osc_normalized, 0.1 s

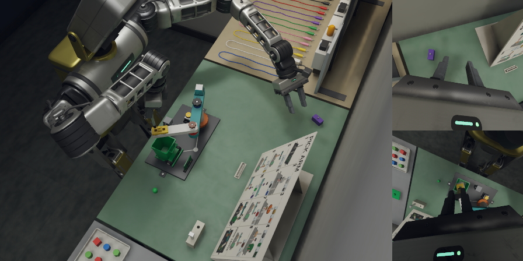R 238 -71 294, -20 -16 -97, -59 81 -1, 15. L 618 259 135, 52 -31 -80, -51 -86 0, 42. Base. Camera 739 -546 1231, -31 43 -85, 88 48 -7

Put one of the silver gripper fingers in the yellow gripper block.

[-0.004, -0.005, -0.011, 0.000, 0.000, 0.000, 1.00, 0.104, 0.091, -0.046, -0.020, -0.057, 0.040, 0.24, 0.000, 0.000, 0.000]
